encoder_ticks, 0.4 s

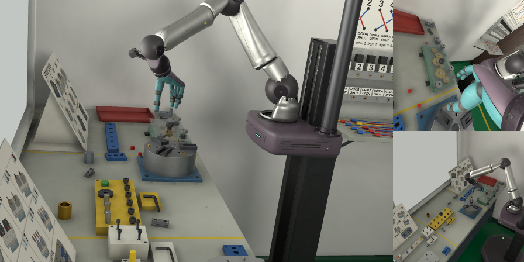R joints 24 39 47 90 142 -101 -10, 460 -21 183, -1 0 -100, -76 -65 1, 78, tips 15 1 125, 23 93 126, 6 93 125, -10 40 66, -21 39 59. Torso joints 705. Base. Camera 806 1627 631, -26 -92 -30, -97 23 11
2327,2494,2583,3073,3668,898,1931,78,15,1,125,23,93,126,6,93,125,-10,40,66,-21,39,59,705,0,0,2048

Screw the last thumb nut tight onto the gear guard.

2296,2455,2614,3042,3670,838,1885,96,15,-11,124,23,103,125,6,105,125,-10,40,66,-21,39,59,705,0,0,2048
